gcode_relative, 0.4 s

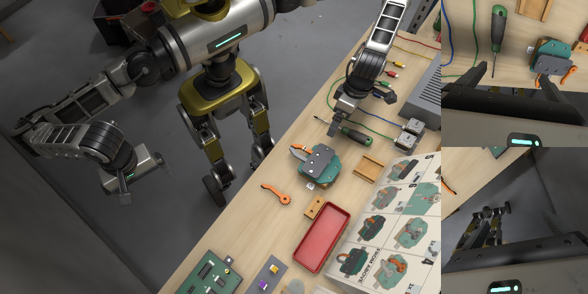R 294 -360 260, 0 0 -100, 0 -100 0, 110. L 358 209 113, 1 -17 -99, 35 -92 16, 110. Base. Camera 661 -258 881, -49 14 -86, 50 85 -15

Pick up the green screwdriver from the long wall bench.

T2 G91 G1 X0.4 Y37.2 Z-6.7 A8.3 B-2.3 C-1.2 S110.0
